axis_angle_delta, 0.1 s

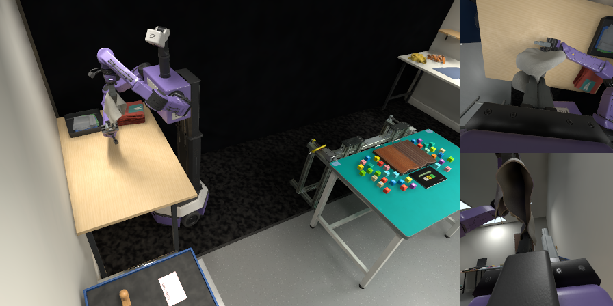R 455 92 1124, 11 70 71, 99 -16 1, 24. L 408 97 1326, 0 0 -100, -14 -99 0, 6. Base. Camera 795 1629 2219, -48 -59 -65, -81 57 8

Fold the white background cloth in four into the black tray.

right position: 0.0 -0.3 0.2; rotation: 0.79 -0.39 0.46 0.1
left position: 0.0 0.0 0.0; gripper: 0.0
